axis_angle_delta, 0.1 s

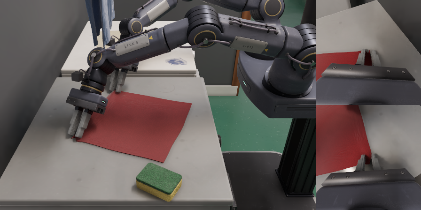R 656 129 18, 25 54 -80, 87 -49 -6, 19. L 742 379 18, 31 64 -70, 87 -49 -6, 18. Camera 504 1103 590, 0 -83 -55, -100 0 0

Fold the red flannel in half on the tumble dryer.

right position: -0.6 0.2 -0.4; rotation: -0.99 0.12 -0.02 0.5; gripper: 0.9
left position: -0.6 0.3 -0.3; rotation: -0.97 0.16 0.16 0.6; gripper: 0.9
